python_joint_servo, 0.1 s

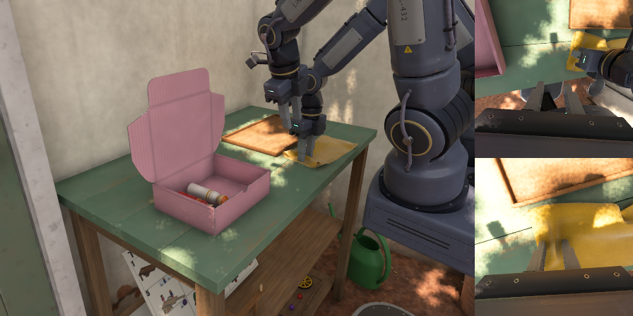R joints -59 63 -35 97 24 40 18, 411 51 14, 0 1 -100, -2 -100 -1, 26. L joints -3 9 -4 118 -2 53 3, 366 186 167, 1 -31 -95, 5 -95 31, 33. Torso joints 530. Base. Camera -128 836 427, 66 -63 -41, -69 -73 0
right.servo_j([-1.025, 1.096, -0.612, 1.700, 0.419, 0.704, 0.315])
right.gripper.move(0.026)
left.servo_j([-0.056, 0.152, -0.068, 2.057, -0.028, 0.918, 0.054])
left.gripper.move(0.033)
torso.move(0.530)
base.move(0.000, 0.000, 0.000)

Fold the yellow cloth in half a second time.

right.servo_j([-1.037, 1.105, -0.632, 1.716, 0.444, 0.693, 0.291])
right.gripper.move(0.020)
